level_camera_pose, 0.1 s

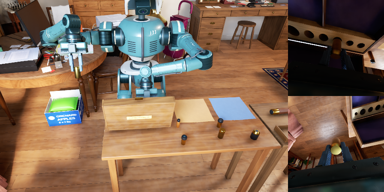R -315 447 831, 2 94 -34, 100 0 5, 28. L 19 689 816, 3 90 -43, 100 0 8, 28. Base. Camera 1529, 0 59 81, 100 0 0
R421612458502594466600500505028 L505672454503590457600500508028 B500500500

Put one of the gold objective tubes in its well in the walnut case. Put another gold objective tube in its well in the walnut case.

R421612458502594466600500505020 L504674454503590457600500508018
